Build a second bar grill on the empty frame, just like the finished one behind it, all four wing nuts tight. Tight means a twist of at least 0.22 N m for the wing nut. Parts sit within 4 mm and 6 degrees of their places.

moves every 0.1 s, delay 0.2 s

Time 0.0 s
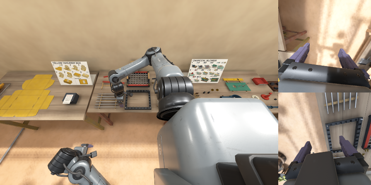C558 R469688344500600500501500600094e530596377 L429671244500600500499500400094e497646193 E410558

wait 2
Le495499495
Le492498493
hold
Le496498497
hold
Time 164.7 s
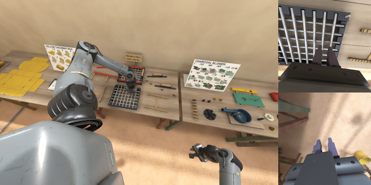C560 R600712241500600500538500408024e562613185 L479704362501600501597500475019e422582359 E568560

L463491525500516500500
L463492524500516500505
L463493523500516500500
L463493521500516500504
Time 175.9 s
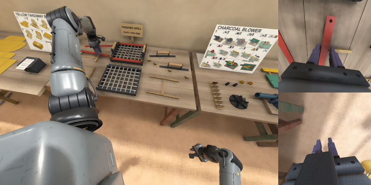C560 R602716242500600500538500407024e564616186 L406647438500600500474501404033e424552359 E568560

L500502500
L500503499
hold
L500501500
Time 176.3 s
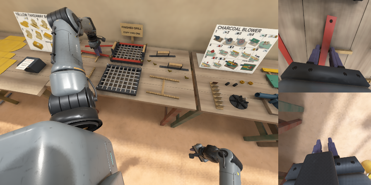C560 R602716242500600500538500407024e564616186 L406648438500600501474501404033e424553359 E568560

L500501500
L500502500
hold
L500500500
hold
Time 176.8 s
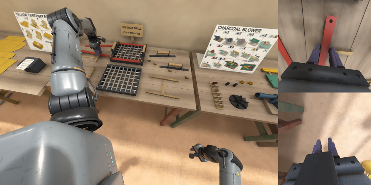C560 R602716242500600500538500407024e564616186 L406649437500600501474501404033e424553359 E568560

hold
L500500500
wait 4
L500501500499500500467
hold
hold
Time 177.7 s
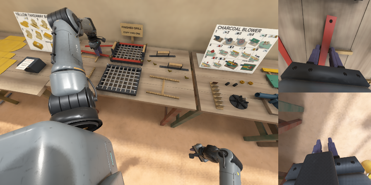C560 R602716242500600500538500407024e564616186 L406649437500600501474501404033e424553359 E568560

hold
hold
hold
hold
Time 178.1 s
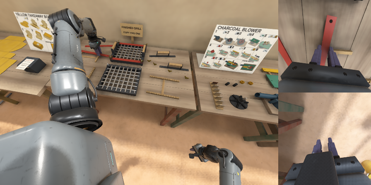C560 R602716242500600500538500407024e564616186 L406649437500600500474500403024e424554360 E568560

hold
L500497500
L500494500
L499489501
L499486501
L500485501
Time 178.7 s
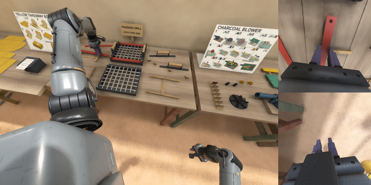C560 R602716241500600500538500407024e564616186 L406647437501600499474500403024e424553359 E568560

L500487500500500501500
L500490500
L500493500
L500495500
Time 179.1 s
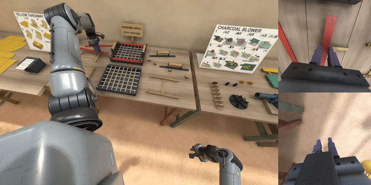C560 R602716241500600500538500407024e564616186 L406642437500600500474500404024e424550358 E568560

hold
hold
hold
L500496498
L499491494
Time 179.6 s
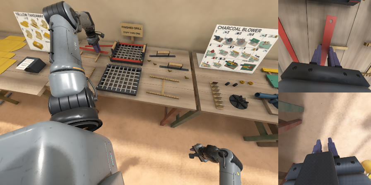C560 R602716241500600500538500407024e564616186 L406640437500600499474500403024e425548358 E568560

L498485491
L498483487
L499483481
L500487474
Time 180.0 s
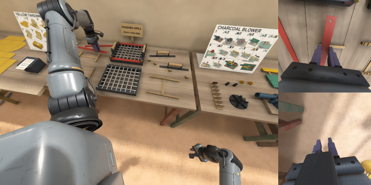C560 R602716241500600500538500407024e564616186 L406638435500600500474500403024e424543356 E568560

L500493469
L501497465
L504499464
L508499466
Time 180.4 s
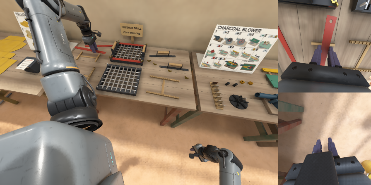C560 R602716242500600500538500407024e564616186 L406632424500600500474500404024e420531349 E568560

L516498470e494482482
L523498475e496485485
L529499482500499500500e502488490
L532499487
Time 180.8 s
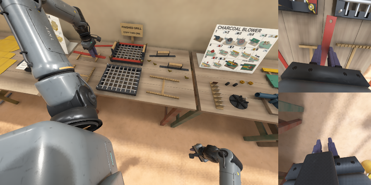C560 R602716241500600500538500407024e564616186 L410631409500600500474500403024e417521340 E568560

L534500490500499501500
L535500492500498501500
L535500492
L535499491500499499500
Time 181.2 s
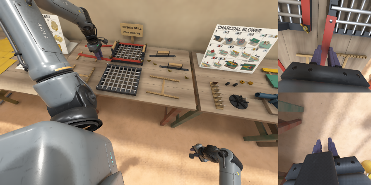C560 R602716241500600500538500407024e564616186 L421631403500600500475500403024e419516337 E568560

L535499491500499499500
L534499490500499500500
L534499491
L535499492500499500500
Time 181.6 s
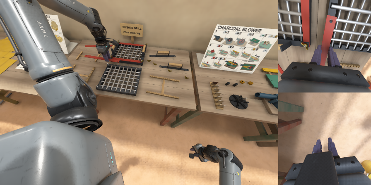C560 R602716241500600500538500407024e564616186 L439631398500600500478500403024e422515337 E568560

L535500493
L536500492500499500500
L536500492
L536500492500499500500
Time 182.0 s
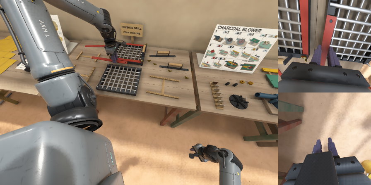C560 R602716241501600500538500407024e564616186 L454631395500600500479500402024e426515338 E568560

L535500491500498500500
L534500491
L527501493
L520503495500499500500
